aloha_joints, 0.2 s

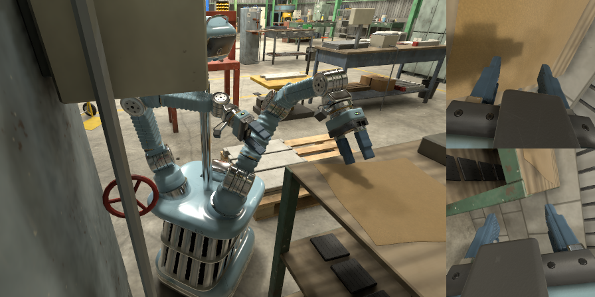R joints -40 27 63 106 -87 43 1, 145 321 928, 34 87 -35, 33 24 91, 67. L joints 10 -37 -17 89 -37 72 98, 173 596 962, 43 51 -74, 48 56 67, 55. Torso joints 248. Camera 860 537 1311, -78 -39 -48, -45 89 -1
[0.178, -0.652, -0.302, 1.555, -0.653, 1.263, 1.707, 0.58, -0.706, 0.470, 1.092, 1.844, -1.516, 0.743, 0.025, 0.72, 0.248]

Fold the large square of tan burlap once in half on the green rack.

[0.177, -0.653, -0.312, 1.561, -0.655, 1.254, 1.701, 0.58, -0.750, 0.514, 1.075, 1.833, -1.573, 0.721, -0.001, 0.72, 0.248]
